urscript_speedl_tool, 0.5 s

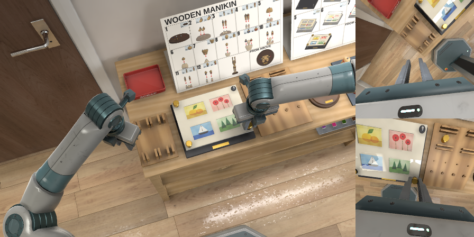R 187 1164 409, 1 100 0, 96 -1 28, 21. L -211 1041 312, 0 100 0, 91 0 -40, 29. Base. Camera 1233, -5 94 35, 100 5 0

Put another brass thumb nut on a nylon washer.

speedl(in_tool([0.001, 0.000, 0.007, 0.00, 0.00, 0.00]), a=5) # right
rq_move(255) # right
speedl(in_tool([0.000, 0.000, 0.000, 0.00, 0.00, 0.00]), a=5) # left
rq_move(198) # left
set_base([0.000, 0.000, 0.000])
